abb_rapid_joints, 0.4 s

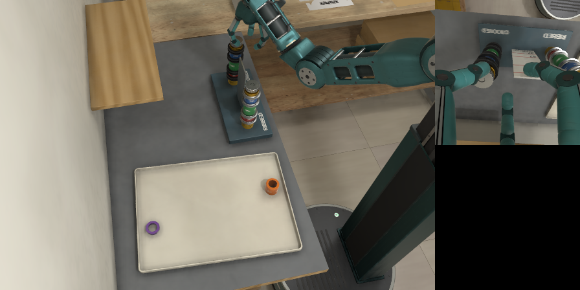R joints 53 44 80 -35 -100 -132, 353 -465 257, 1 -1 -100, 41 91 -1, 53, tips 0 -36 153, 29 17 152, -29 17 152. Torso joints 835. Base. Camera 645 485 1124, -12 -55 -83, -98 19 2
MoveAbsJ [52.9,44.0,80.4,-34.9,-99.5,-132.1], vmax, fine, tool0;
g_MoveTo 52.6;
Set_thumb [0.0,-36.1,152.5];
Set_index [29.2,16.9,152.3];
Set_middle [-29.4,17.0,152.5];
Set_torso [835.1];
Set_base [0.0,0.0,0.0];

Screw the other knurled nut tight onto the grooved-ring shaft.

MoveAbsJ [52.5,35.4,104.1,-34.1,-110.3,-145.3], vmax, fine, tool0;
g_MoveTo 69.8;
Set_thumb [0.0,-43.6,152.1];
Set_index [36.8,21.8,152.3];
Set_middle [-37.3,22.1,152.5];
Set_base [0.1,0.0,0.0];
